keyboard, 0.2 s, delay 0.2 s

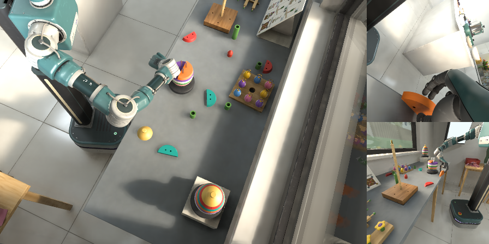R -74 1219 792, 20 91 37, -83 -4 56, 33, tips 15 23 124, 24 71 126, 6 70 125, -10 40 66, -21 39 60. Base. Camera 2061, 3 93 38, 100 -4 0

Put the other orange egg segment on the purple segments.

> x12 index 0 -1 0
